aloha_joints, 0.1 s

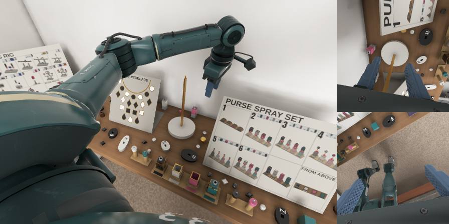R joints -21 137 34 116 -49 76 -137, 373 -242 413, 0 0 -100, 0 -100 0, 110. L joints 86 40 -78 80 76 -98 -48, 564 268 294, 11 11 -99, -99 -7 -11, 44. Torso joints 452. Base. Head 42 42. Camera 91 56 627, 55 50 -67, 67 -74 0
[1.501, 0.706, -1.357, 1.395, 1.334, -1.712, -0.843, 0.40, -0.367, 2.383, 0.601, 2.021, -0.853, 1.334, -2.382, 1.00, 0.452, 0.000, 0.000, 0.000, 0.733, 0.733]

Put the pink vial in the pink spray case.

[1.489, 0.640, -1.398, 1.203, 1.269, -1.643, -1.114, 0.40, -0.367, 2.383, 0.601, 2.022, -0.853, 1.334, -2.383, 1.00, 0.452, 0.000, 0.000, 0.000, 0.732, 0.733]
